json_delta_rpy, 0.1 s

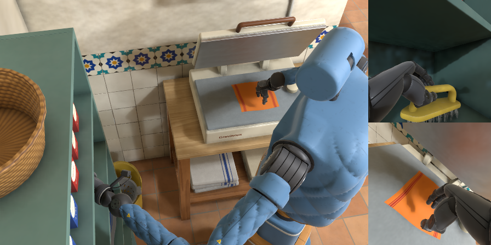R 360 -418 52, -8 6 -100, 72 -69 -10, 40, tips 17 18 124, 26 75 125, 6 75 125, -15 75 121. L 602 509 380, 77 -38 -51, -64 -54 -55, 18, tips 17 -30 123, 25 -62 124, 6 -66 125, -13 -57 121. Camera -81 843 1431, 38 -51 -77, -82 -58 -1

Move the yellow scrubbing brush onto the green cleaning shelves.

{"right": {"grip": 0.43}, "left": {"grip": 0.21, "thumb": {"thumb_x": -0.2, "thumb_y": 1.4, "thumb_z": 0.2}, "index": {"index_x": 0.1, "index_y": -2.0, "index_z": -0.1}, "ring": {"ring_x": 0.0, "ring_y": -1.1, "ring_z": 0.0}}}
